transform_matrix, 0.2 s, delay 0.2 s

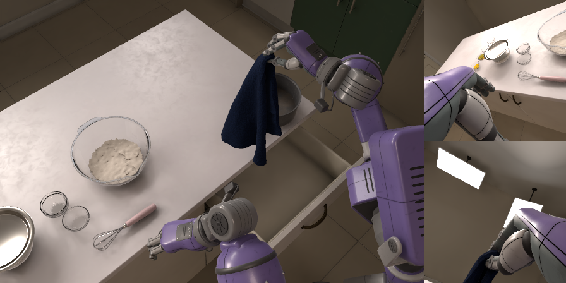R 409 -403 1386, 63 -47 -61, 39 -49 78, 1, tips 15 36 125, 20 53 126, 4 52 126, -10 43 55. L 592 -4 1177, 0 0 -100, -100 0 0, 96, tips 15 12 123, 21 -106 124, 4 -106 125, -13 -107 122. Camera 510 310 2047, 3 -57 -82, -100 -5 0
right matrix: 0.666 0.392 0.635 0.409 0.736 -0.487 -0.471 -0.403 0.124 0.780 -0.613 1.386; gripper: 0.001; thumb: 0.015 0.036 0.125; index: 0.020 0.053 0.126; middle: 0.004 0.052 0.126; ring: -0.010 0.043 0.055
left matrix: -0.001 -1.000 0.000 0.592 -1.000 0.001 0.000 -0.004 0.000 0.000 -1.000 1.177; gripper: 0.096; thumb: 0.015 0.012 0.123; index: 0.021 -0.106 0.124; middle: 0.004 -0.106 0.125; ring: -0.013 -0.107 0.122

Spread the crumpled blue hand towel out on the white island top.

right matrix: 0.557 0.406 0.724 0.451 0.823 -0.386 -0.417 -0.324 0.110 0.828 -0.549 1.403; gripper: 0.000; thumb: 0.018 0.065 0.112; index: 0.019 0.037 0.120; middle: 0.005 0.039 0.119; ring: -0.010 0.044 0.055
left matrix: 0.000 -1.000 0.000 0.592 -1.000 0.000 0.000 -0.004 0.000 0.000 -1.000 1.177
